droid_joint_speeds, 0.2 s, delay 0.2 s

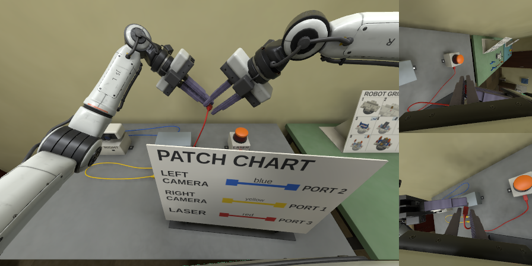R joints 121 46 -109 110 -73 47 91, 508 -68 308, 36 52 -78, -37 -69 -63, 26. L joints 70 5 -34 64 -96 95 43, 544 -63 300, -11 -74 -66, -4 -66 75, 7. Torso joints 386. Base. Head -4 46. Camera 151 -5 556, 70 -5 -72, -7 -100 0

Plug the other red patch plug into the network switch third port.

[0.00, 0.00, 0.00, 0.00, 0.00, 0.00, 0.00, 0.80, 0.00, 0.00, 0.00, 0.00, 0.00, 0.00, 0.00, 1.00, 0.000, 0.000, 0.000, 0.00, 0.00, 0.00]
